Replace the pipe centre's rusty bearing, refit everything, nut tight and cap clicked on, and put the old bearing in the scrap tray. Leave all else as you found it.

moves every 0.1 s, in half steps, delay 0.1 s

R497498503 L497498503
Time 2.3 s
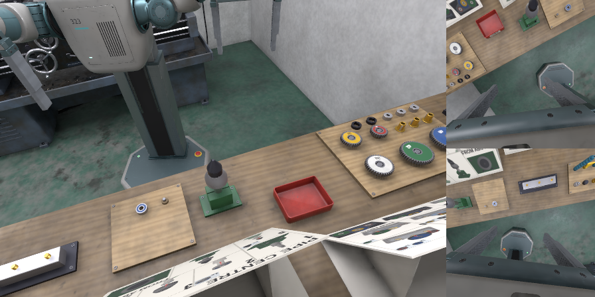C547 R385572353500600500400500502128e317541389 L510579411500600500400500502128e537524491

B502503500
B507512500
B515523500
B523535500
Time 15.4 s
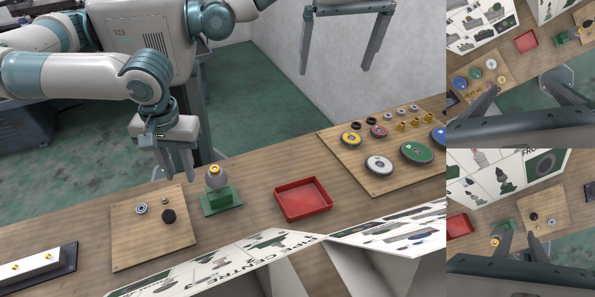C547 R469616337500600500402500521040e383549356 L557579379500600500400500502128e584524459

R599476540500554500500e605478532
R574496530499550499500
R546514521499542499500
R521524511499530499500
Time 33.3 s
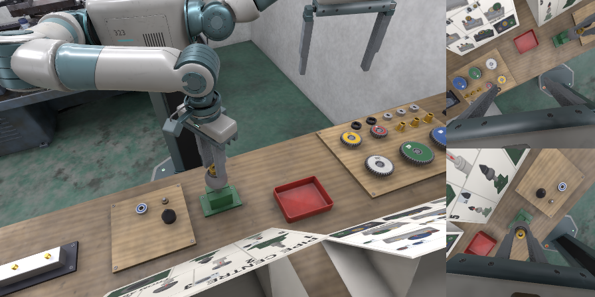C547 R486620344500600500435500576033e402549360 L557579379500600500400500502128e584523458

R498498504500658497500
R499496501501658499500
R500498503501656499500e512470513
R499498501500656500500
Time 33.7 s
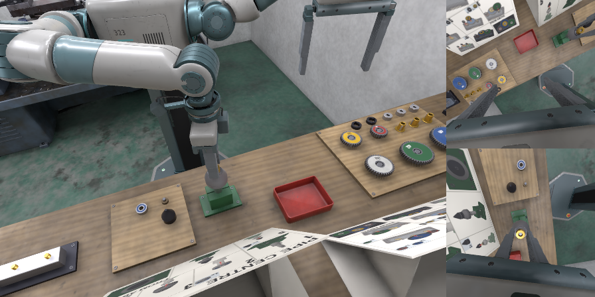C547 R486620344500600500513500599033e402545361 L557579379500600500400500502128e584523458

R497498503500656500500
R497498503500658500500
R497496503501658499500
R497498503500658500500
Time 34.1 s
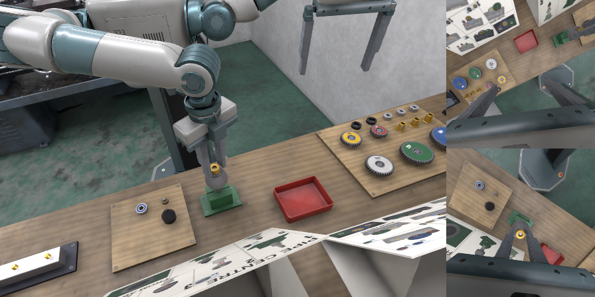C547 R486620344500600500582500558033e403539363 L557579379500600500400500502128e584523458

R499496501500650500500
R497498503500610500500
R499496501500558500481
R497498503500482500500
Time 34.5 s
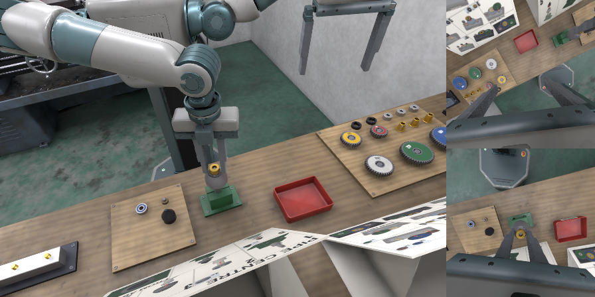C547 R486620344500600500599500489033e405534366 L557579379500600500400500502128e584523458

R499498501499420499500
R499498501499374499500
R499498501499354499500
R499498501500346500500
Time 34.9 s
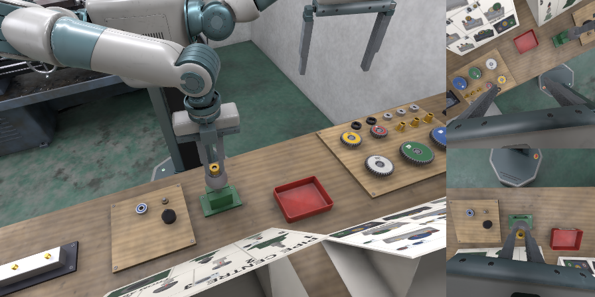C547 R486620344500600500597500526024e404536365 L557579379500600500400500502128e584523458

R499498501500344500500e496536487
R499498501499344499500
R499498501499344499500
R500498503499344499500
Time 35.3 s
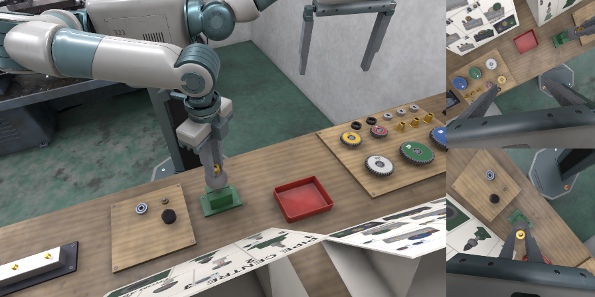C547 R485620344500600500547500588024e403541362 L557579379500600500400500502128e584523458

R500498503500342500500
R500498503499342499500
R500498503499342499500
R500498503499344499500
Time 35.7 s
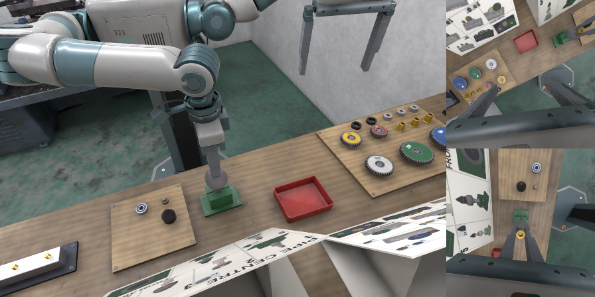C547 R486620344500600500467500594024e402546360 L557579379500600500400500502128e584524458

R500498503499344499500
R498498504499344499500
R498498504499342499500
R498498504499342499500
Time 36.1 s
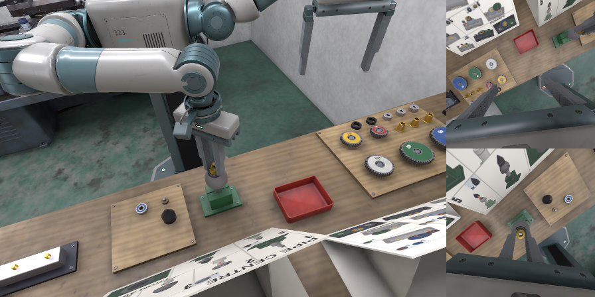C547 R486620344500600500408500539024e401551359 L557579379500600500400500502128e584524459

R498498504499342499500
R498498504500342500500
R498496504500342500500e503512500
R498496504500342500500
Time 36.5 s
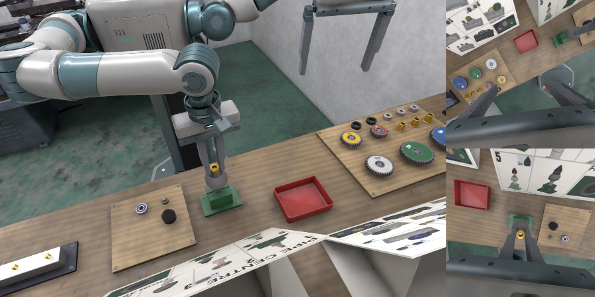C547 R486620344500600500409500459024e401554358 L557579379500600500400500502128e584524459

R498496504500350500500
R497496503500390500500
R497496503500434500500
hold
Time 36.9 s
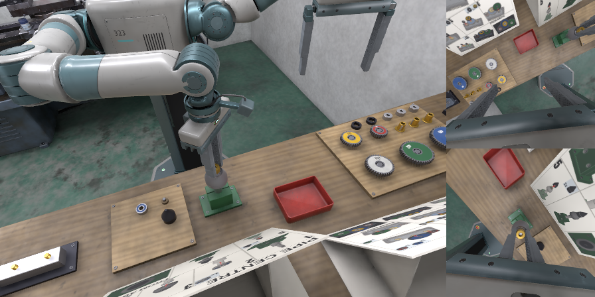C547 R486620344500600500459500409024e401556358 L557579379500600500400500502128e584524459

hold
hold
hold
R497496503500546500515
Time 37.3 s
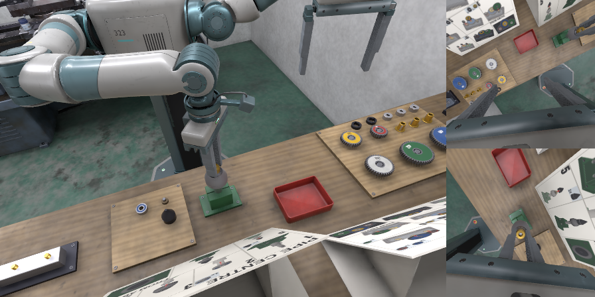C547 R486620344500600500467500406024e401556358 L557579379500600500400500502128e584524459

R497496503500592500509
R497496503500632500500
R497498503500648500500
R498500504500654500500
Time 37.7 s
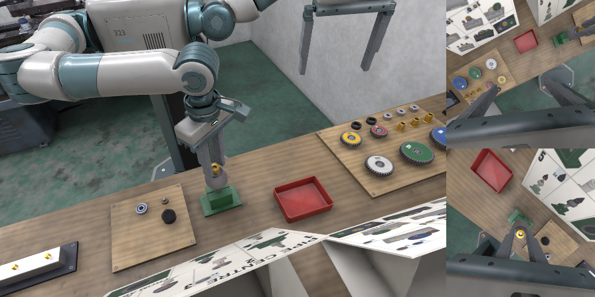C547 R486620344500600500429500429033e401555358 L557579379500600500400500502128e584524459

R498500504501656499500
R497498503501658499500
R496498501500658500500
R497496503500658500500
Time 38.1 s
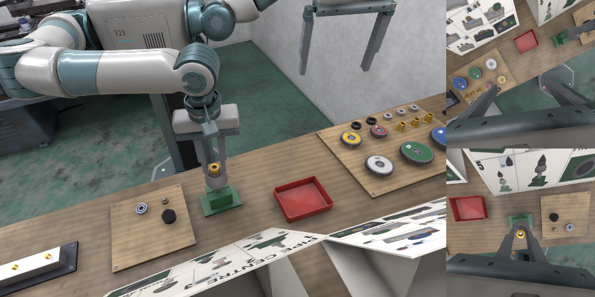C547 R486620344500600500400500494033e401553359 L557579379500600500400500502128e584524458

R499498501500656500500
R499498501500656500500e508474509
R499498501499656499500
R499498501499658499500
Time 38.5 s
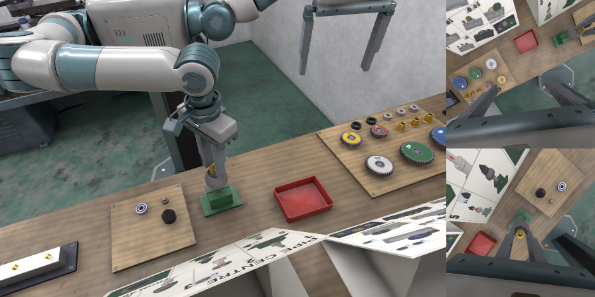C547 R486620344500600500435500576033e402549360 L557579379500600500400500502128e584524458

R499498501500658497500
R499498501501658499500
R499498501501656499500
R499498501500656500500
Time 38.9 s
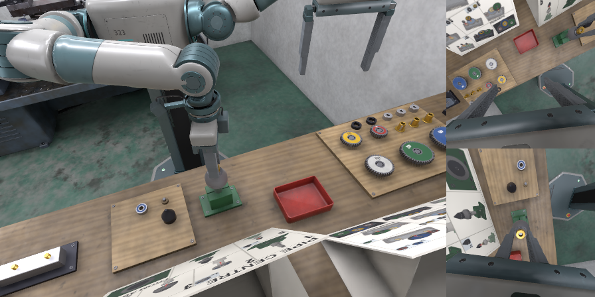C547 R486620344500600500513500599033e402545361 L557579379500600500400500502128e584523458

R500496503500656500500
R498496504500658500500e515466516
R498496504500658500500
R497498503500658500500
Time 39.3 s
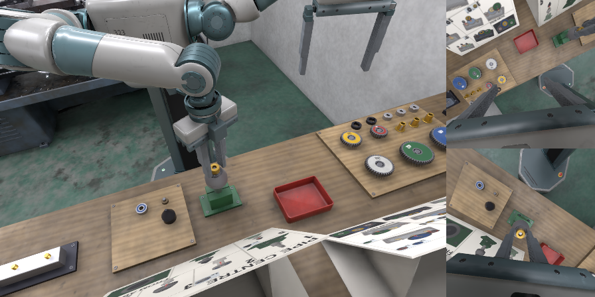C547 R486620344500600500582500558033e403540363 L557579379500600500400500502128e584523458

R497498503500650500500
R496498501500610500500
R499496501499558499481
R497498503500482500500
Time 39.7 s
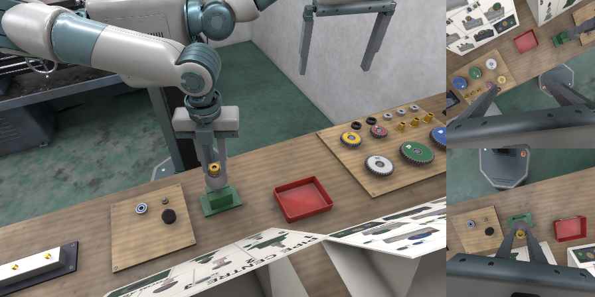C547 R486620344500600500599500489030e405535365 L557579379500600500400500502128e584523458

R500498503499420499500
R500498503500374500500
R499498501499354499500
R499498501500346500500
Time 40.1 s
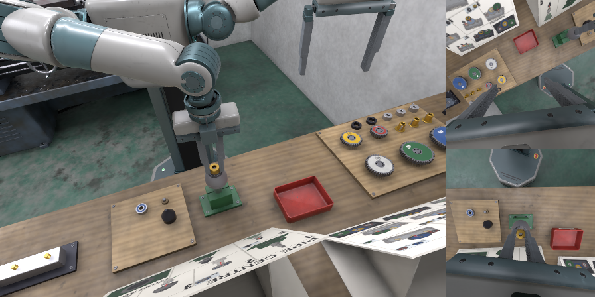C547 R486620344500600500597500525024e404536365 L557579379500600500400500502128e584523458

R499498501500344500500
R499498501500344500500e498534489
R499498501500342500500
R499498501500342500500
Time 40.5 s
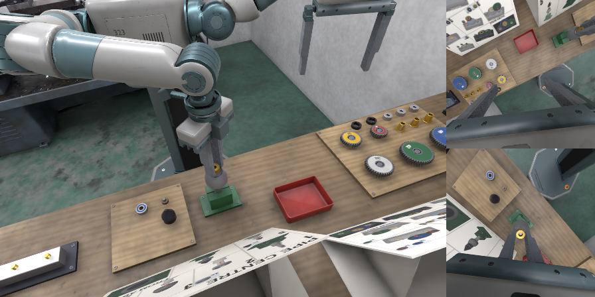C547 R486620344500600500547500588024e403542362 L557579379500600500400500502128e584523458

R497498503500342500500
R497498503500344500500
R497498503499344499500
R497498503500344500500
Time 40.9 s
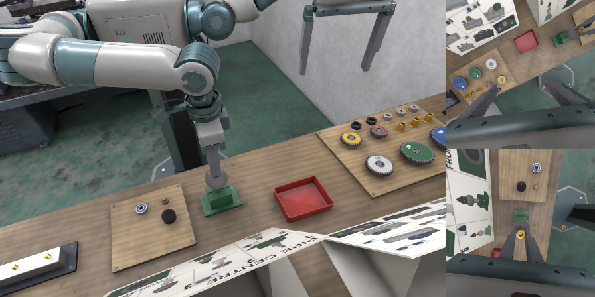C547 R486620344500600500467500594024e402546360 L557579379500600500400500502128e584523458

R499498501500342500500
R499498501500342500500
R499498501500342500500
R499498501499344499500
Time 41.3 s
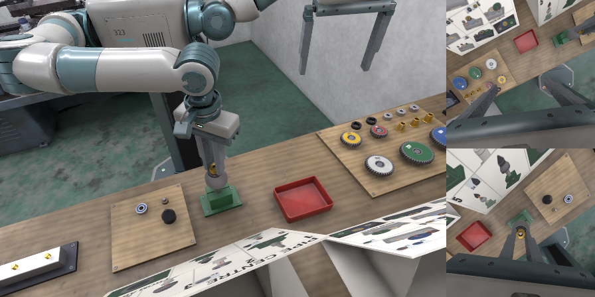C547 R486620344500600500408500539024e401551359 L557579379500600500400500502128e584523458

R499498501499344499500
R499498501499344499500
R499496501499342499500
R499498501499342499500
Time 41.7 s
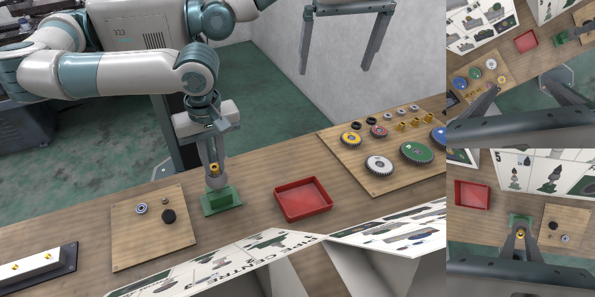C547 R486620344500600500409500459024e401554358 L557579379500600500400500502128e584523458

R499498501499350499500
R499498501499388499500
hold
hold
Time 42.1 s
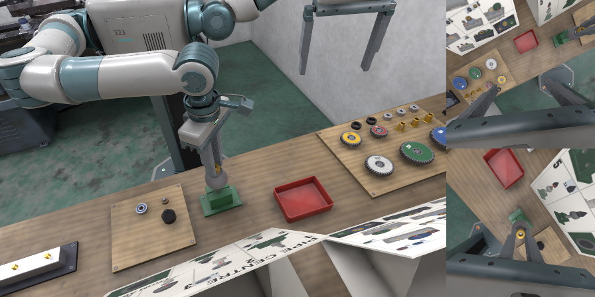C547 R486620344500600500459500409024e401557358 L557579379500600500400500502128e584523458

hold
hold
hold
R499498501500544500515e504488504
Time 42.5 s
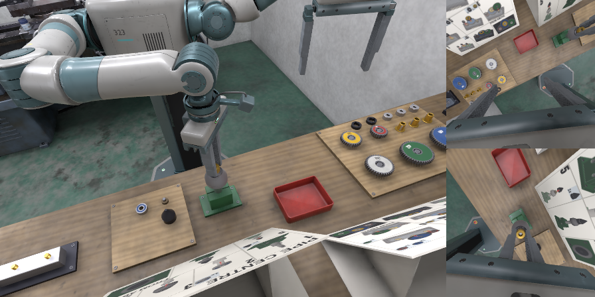C547 R486620344501600500466500406024e401557358 L557579379500600500400500502128e584523458

R497498503500590500510
R497498503500630500500
R498498504500648500500
R497496503500654500500
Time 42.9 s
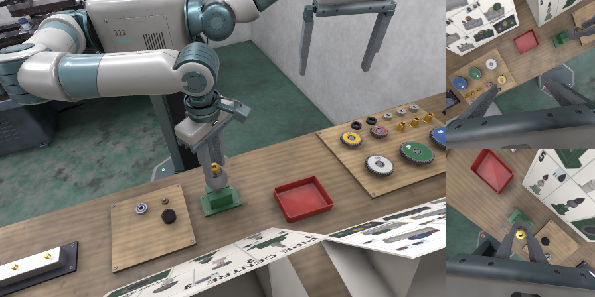C547 R486620344500600500429500429034e401555358 L557579379500600500400500502128e584524458

R498498504501656499500
R497498503501656499500
R497498503500656500500
R499496501500656500500
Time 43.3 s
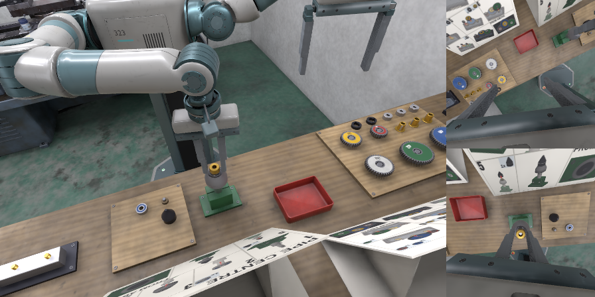C547 R486620344500600500400500503034e401552359 L557579379500600500400500502128e584524458

R499498501500656500500
R497498503500656500500
R497496503501656499500
R497496503499656499500
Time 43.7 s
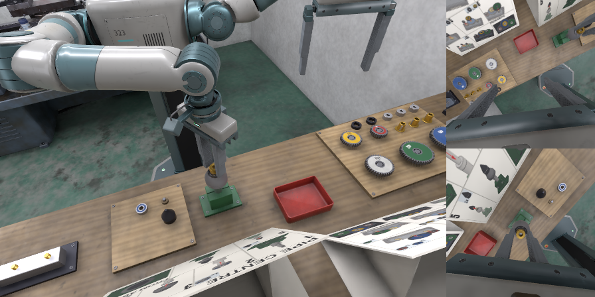C547 R486620344500600500435500576034e402549360 L557579379500600500400500502128e584524458

R497498503499656499500
R497498503500656500500e508470512
R497498503501656499500
R497498503501658499500
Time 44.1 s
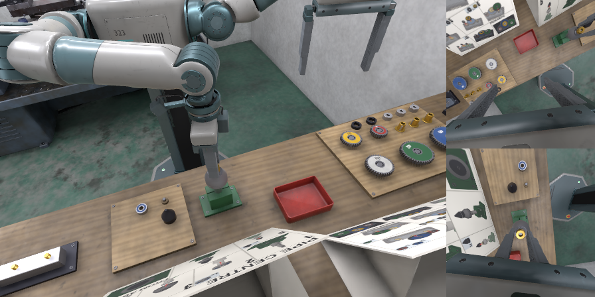C547 R485620344500600500501500600034e402545361 L557579379500600500400500502128e584524458

R497498503500658500500
R497498503500656500500
R499498501500648500500
R499498501499610499500
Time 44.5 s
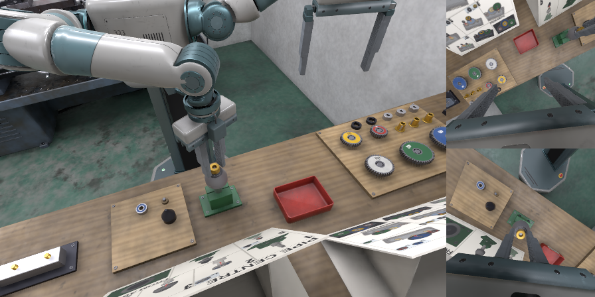C547 R485620344500600500581500559034e403540363 L557579379500600500400500502128e584524458

R497498503500558500467
R497496503500484500500
R498498504500420500500
R497498503500376500500
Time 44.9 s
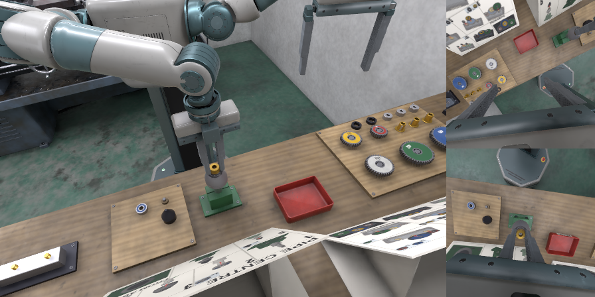C547 R486620344500600500594500535024e403538364 L557579379500600500400500502128e584524458

R497498503500354500500
R497498503500346500500
R497496503500344500500e499532490
R497496503499344499500
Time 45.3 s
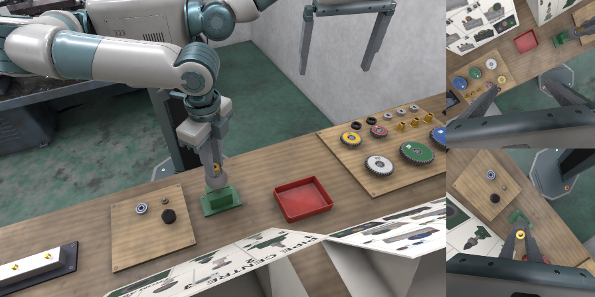C547 R485620344500600500546500589024e402543362 L557579379500600500400500502128e584524459

R497496503499344499500
R497496503499344499500
R497496503500344500500
R497496503499344501500
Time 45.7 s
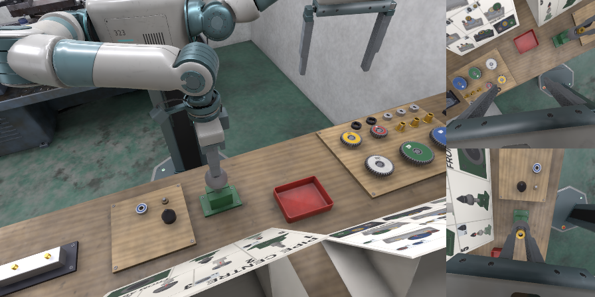C547 R486619344500600500466500594024e401547360 L557579379500600500400500502128e584524459

R497496503497344500500
R497496503499342499500
R497496503500342500500
R497496503500342500500
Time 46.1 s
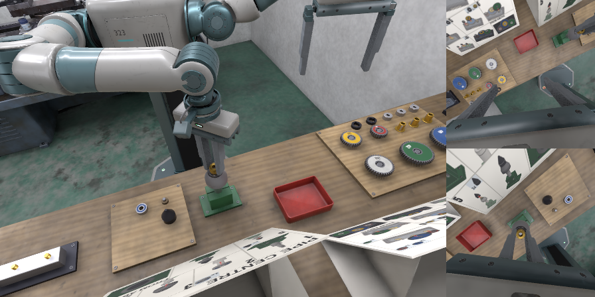C547 R486619344500600500408500538024e401551359 L557579379500600500400500502128e584523459

R497496503500344500500
R497496503500344500500
R497496503500344500500
R497496503500344500500
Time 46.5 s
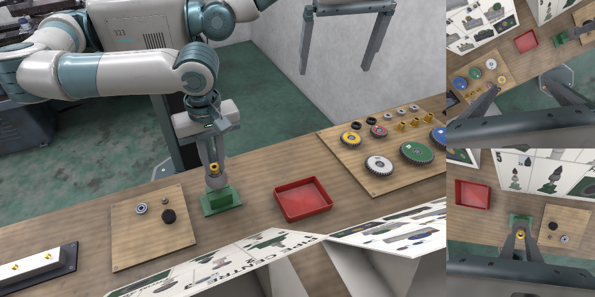C547 R486619344500600500409500458024e401554358 L557579379500600500400500502128e584523459

R497496503499350499500
R497492503499388499500
R497488503
R498490504
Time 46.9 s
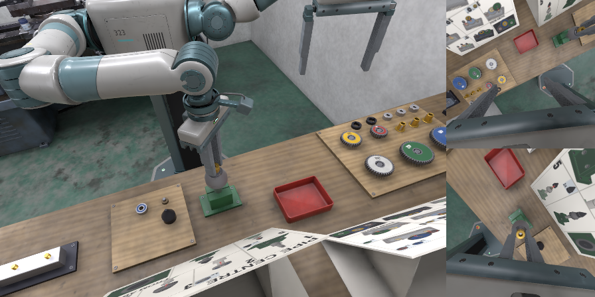C547 R486619344501600500460501408024e401557358 L557579379500600500400500502128e584523459

R498492504499490501500
hold
hold
hold
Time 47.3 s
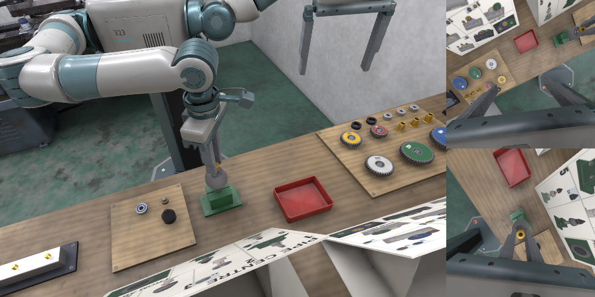C547 R486618344501600500467500406024e401556358 L557579379500600500400500502128e584524458

R497484503
R497468503
R499446501
R500432503e511460512
R498434504e511458512
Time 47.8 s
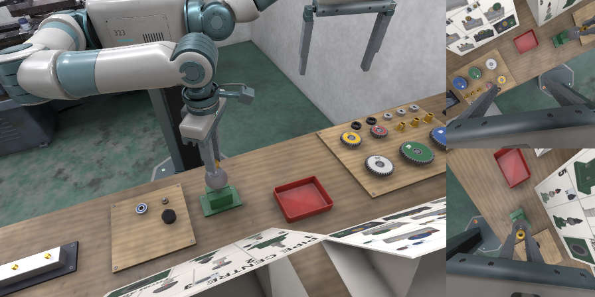C547 R486615344500600500467500406024e401554358 L557579379500600500400500502128e584524458

R498446504
R497466503
hold
hold
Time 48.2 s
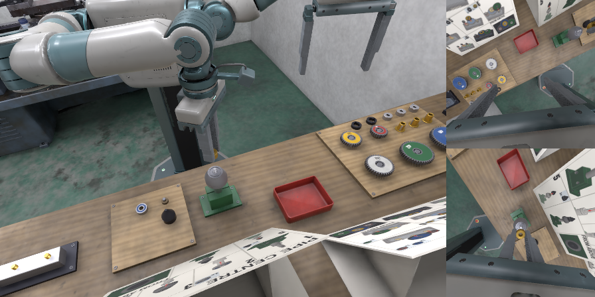C547 R486606344500600500467500406024e402549360 L557579379500600500400500502128e584523458

hold
hold
R486506491500510500500
R470516476500520500500
